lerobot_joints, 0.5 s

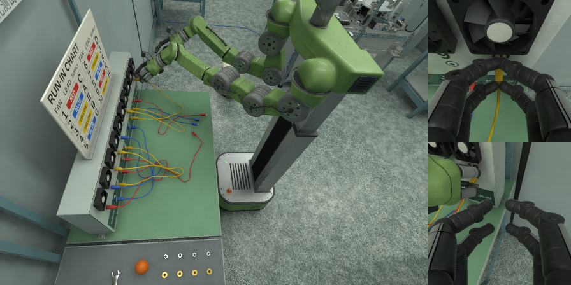R joints 32 -21 96 39 69 -91 69, 616 -345 219, 78 28 -56, 34 -94 0, 15, tips 18 -16 147, 18 15 147, -18 16 146, -18 -16 147. L joints -43 55 23 15 -21 -68 163, 724 -227 166, 78 0 -62, 0 -100 -1, 0, tips 18 4 146, 18 -5 146, -18 -8 147, -18 7 146. Torso joints 700. Base. Camera 472 711 941, -13 -55 -82, -99 7 11
{"right_j1.pos": 32.5, "right_j2.pos": -21.5, "right_j3.pos": 95.8, "right_j4.pos": 39.4, "right_j5.pos": 69.4, "right_j6.pos": -90.7, "right_j7.pos": 68.9, "right_grip.pos": 12, "right_thumb_x.pos": 18.4, "right_thumb_y.pos": -15.7, "right_thumb_z.pos": 146.5, "right_index_x.pos": 18.4, "right_index_y.pos": 15.1, "right_index_z.pos": 146.6, "right_middle_x.pos": -18.4, "right_middle_y.pos": 15.6, "right_middle_z.pos": 146.4, "right_ring_x.pos": -18.4, "right_ring_y.pos": -15.9, "right_ring_z.pos": 146.8, "left_j1.pos": -43.5, "left_j2.pos": 55.0, "left_j3.pos": 23.0, "left_j4.pos": 15.4, "left_j5.pos": -21.0, "left_j6.pos": -68.0, "left_j7.pos": 162.7, "left_grip.pos": 0, "left_thumb_x.pos": 18.4, "left_thumb_y.pos": 3.7, "left_thumb_z.pos": 145.5, "left_index_x.pos": 18.4, "left_index_y.pos": -5.1, "left_index_z.pos": 145.7, "left_middle_x.pos": -18.4, "left_middle_y.pos": -8.4, "left_middle_z.pos": 146.6, "left_ring_x.pos": -18.4, "left_ring_y.pos": 6.8, "left_ring_z.pos": 146.3, "t1.pos": 700.5, "forward.pos": 0.0, "left.pos": 0.0, "turn_left.pos": 0.0}

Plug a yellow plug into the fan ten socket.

{"right_j1.pos": 32.3, "right_j2.pos": -21.0, "right_j3.pos": 96.1, "right_j4.pos": 38.2, "right_j5.pos": 69.2, "right_j6.pos": -90.3, "right_j7.pos": 68.5, "right_grip.pos": 12, "right_thumb_x.pos": 18.4, "right_thumb_y.pos": -15.6, "right_thumb_z.pos": 146.1, "right_index_x.pos": 18.4, "right_index_y.pos": 15.4, "right_index_z.pos": 146.2, "right_middle_x.pos": -18.4, "right_middle_y.pos": 15.4, "right_middle_z.pos": 146.3, "right_ring_x.pos": -18.4, "right_ring_y.pos": -16.2, "right_ring_z.pos": 147.0, "left_j1.pos": -43.0, "left_j2.pos": 57.3, "left_j3.pos": 18.2, "left_j4.pos": 17.9, "left_j5.pos": -21.1, "left_j6.pos": -67.3, "left_j7.pos": 162.2, "left_grip.pos": 0, "left_thumb_x.pos": 18.4, "left_thumb_y.pos": -27.3, "left_thumb_z.pos": 123.0, "left_index_x.pos": 18.4, "left_index_y.pos": 38.4, "left_index_z.pos": 109.0, "left_middle_x.pos": -18.4, "left_middle_y.pos": 37.3, "left_middle_z.pos": 108.8, "left_ring_x.pos": -18.4, "left_ring_y.pos": -38.1, "left_ring_z.pos": 109.2, "t1.pos": 700.3, "forward.pos": -0.2, "left.pos": 0.0, "turn_left.pos": 0.0}
